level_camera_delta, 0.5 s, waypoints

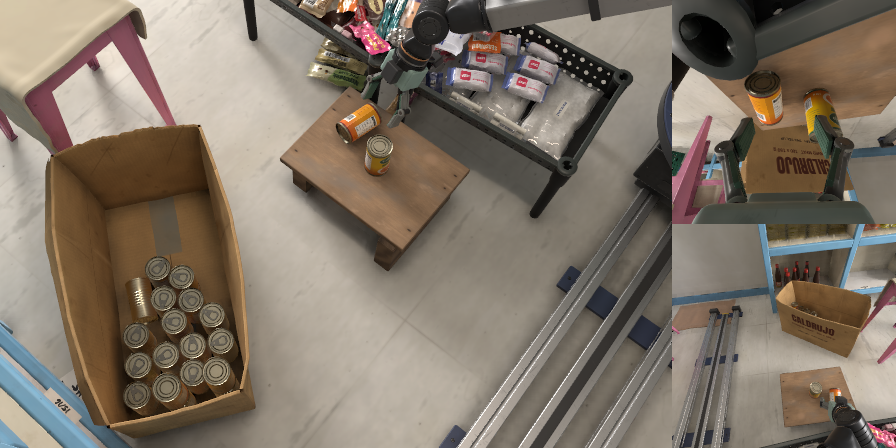R 125 1251 810, -36 89 -28, 61 0 -80, 75. Base. Camera 1484, 2 92 40, 100 -3 0

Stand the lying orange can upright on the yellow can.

R469526515509500489500
